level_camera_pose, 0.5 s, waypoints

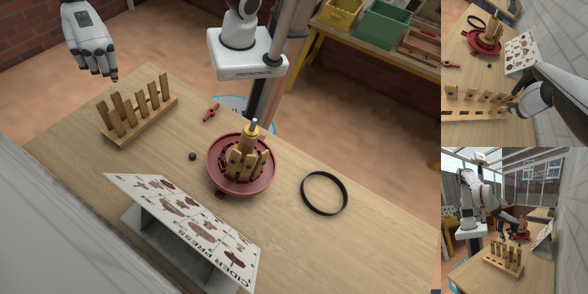R -303 521 595, -1 100 0, 50 0 -87, 10, tips 21 44 177, 22 89 178, 9 62 106, -14 57 93, -30 55 84. Base. Camera 783, 7 84 54, 100 -8 0
R424630399499600500550500413010t500500500i500500500m500500500r500500500l500500500 B500500500

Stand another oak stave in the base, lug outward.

R420646398500600500581500441011i500501500m500499499
